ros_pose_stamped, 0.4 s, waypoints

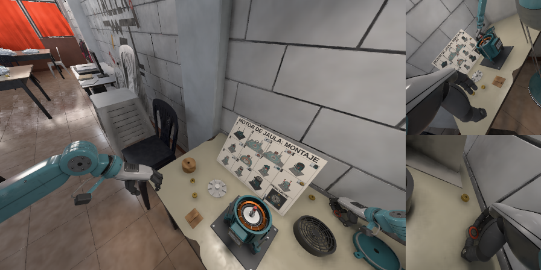R 358 -613 767, 0 0 -100, 100 -4 0, 17, tips 17 23 107, 17 66 108, 6 43 74. L 388 181 986, 0 0 -100, -33 94 0, 48, tips 15 -16 125, 24 -78 125, 6 -79 126. Base. Camera 135 -3 1431, 77 -3 -63, -4 -100 0
right_pose: {position: {x: 0.3585, y: -0.6128, z: 0.7673}, orientation: {x: 0.721, y: 0.693, z: -0.002, w: 0.002}}
right_gripper: {position: 0.0166}
right_thumb: {thumb_x: 0.0170, thumb_y: 0.0234, thumb_z: 0.1068}
right_index: {index_x: 0.0174, index_y: 0.0665, index_z: 0.1081}
right_middle: {middle_x: 0.0058, middle_y: 0.0435, middle_z: 0.0737}
left_pose: {position: {x: 0.3878, y: 0.1810, z: 0.9865}, orientation: {x: -0.167, y: 0.986, z: -0.002, w: 0.000}}
left_gripper: {position: 0.0476}
left_thumb: {thumb_x: 0.0148, thumb_y: -0.0158, thumb_z: 0.1245}
left_index: {index_x: 0.0237, index_y: -0.0781, index_z: 0.1253}
left_middle: {middle_x: 0.0060, middle_y: -0.0785, middle_z: 0.1257}
base: {forward: 0.0000, left: 0.0000, turn_left: 0.000}

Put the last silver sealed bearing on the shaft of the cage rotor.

right_pose: {position: {x: 0.3584, y: -0.6128, z: 0.7670}, orientation: {x: 0.721, y: 0.693, z: -0.002, w: 0.002}}
right_gripper: {position: 0.0006}
right_thumb: {thumb_x: 0.0171, thumb_y: 0.0317, thumb_z: 0.1044}
right_index: {index_x: 0.0185, index_y: 0.0584, index_z: 0.1048}
right_middle: {middle_x: 0.0069, middle_y: 0.0435, middle_z: 0.0685}
left_pose: {position: {x: 0.3878, y: 0.1809, z: 0.9865}, orientation: {x: -0.167, y: 0.986, z: -0.002, w: 0.000}}
left_gripper: {position: 0.0479}
left_thumb: {thumb_x: 0.0150, thumb_y: -0.0155, thumb_z: 0.1245}
left_index: {index_x: 0.0235, index_y: -0.0780, index_z: 0.1256}
left_middle: {middle_x: 0.0059, middle_y: -0.0787, middle_z: 0.1258}
